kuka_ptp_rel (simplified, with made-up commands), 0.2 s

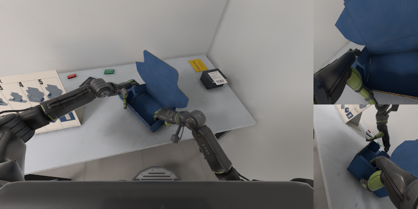R joints 2 13 -25 117 -148 67 157, 382 -22 834, 12 17 -98, 58 78 21, 23, tips 17 33 121, 19 73 126, 4 71 125, -12 68 122, -28 70 109. L joints 52 46 -71 96 52 -41 37, 532 141 863, 0 -24 -97, -94 34 -9, 96, tips 15 36 106, 22 -130 107, 4 -130 108, -12 -131 104, -30 -124 85. Torso joints 460. Base. Head 0 55. Camera 92 1 1418, 57 0 -82, 0 -100 0

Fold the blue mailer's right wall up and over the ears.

R: GRIP(8.9)
L: SET_thumb({thumb_x -13.2, thumb_y -9.9, thumb_z 8.0})
